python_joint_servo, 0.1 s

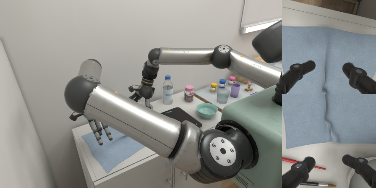R joints 106 -10 -109 46 -65 40 149, 622 153 916, -6 37 -93, 99 13 -1, 40, tips 0 -30 145, 23 101 131, 0 28 147, -23 101 131. L joints 125 43 -132 80 -77 27 -52, 592 396 917, 1 -1 -100, 99 13 0, 40, tips 0 30 145, 23 -100 132, 0 -28 147, -23 -100 132. Torso joints 609. Camera -175 542 1510, 78 -39 -49, -48 -88 -5
right.servo_j([1.849, -0.177, -1.901, 0.807, -1.133, 0.696, 2.599])
right.gripper.move(0.040)
right.move_thumb(0.000, -0.030, 0.145)
right.move_index(0.023, 0.101, 0.131)
right.move_middle(0.000, 0.028, 0.147)
right.move_ring(-0.023, 0.101, 0.131)
left.servo_j([2.183, 0.755, -2.312, 1.399, -1.345, 0.476, -0.902])
left.gripper.move(0.040)
left.move_thumb(0.000, 0.030, 0.145)
left.move_index(0.023, -0.100, 0.132)
left.move_middle(0.000, -0.028, 0.147)
left.move_ring(-0.023, -0.100, 0.132)
torso.move(0.609)

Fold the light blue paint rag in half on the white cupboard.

right.servo_j([1.839, -0.275, -1.950, 0.705, -1.099, 0.741, 2.624])
right.move_index(0.023, 0.103, 0.128)
right.move_ring(-0.023, 0.103, 0.128)
left.servo_j([2.204, 0.789, -2.352, 1.346, -1.367, 0.484, -1.001])
left.gripper.move(0.041)
left.move_index(0.023, -0.104, 0.128)
left.move_middle(0.000, -0.029, 0.147)
left.move_ring(-0.023, -0.104, 0.128)
